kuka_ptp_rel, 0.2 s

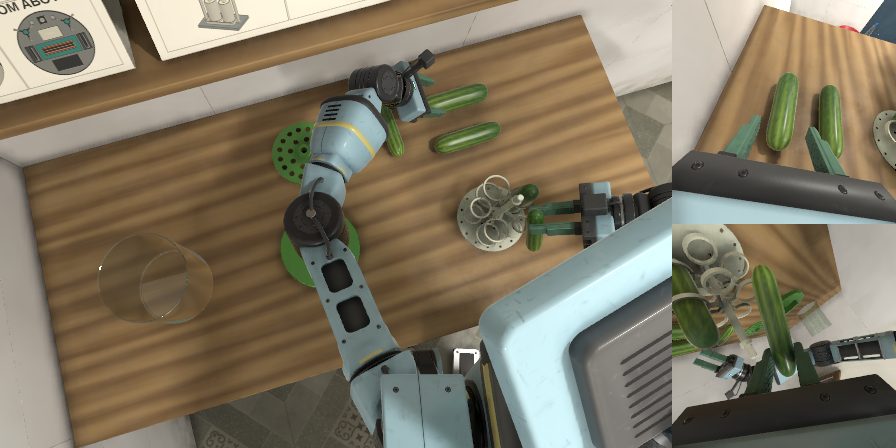R joints 87 50 -81 128 93 -31 -1, 366 -8 210, 2 90 -44, -92 19 34, 28. L joints 90 28 -80 53 116 -53 114, 664 139 74, 20 -68 -71, -96 -29 0, 63. Torso joints 455. Base. Camera 184 353 1118, 19 0 -98, 0 -100 0

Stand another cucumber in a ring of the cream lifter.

R: PTP_REL {A1 -8.95, A2 2.43, A3 7.14, A4 -1.23, A5 10.94, A6 2.30, A7 -22.99}
R: GRIP(22.4)
L: PTP_REL {A1 -0.25, A2 -0.18, A3 0.01, A4 -0.33, A5 0.07, A6 -0.01, A7 -0.23}
SET_torso({t1 1.1})
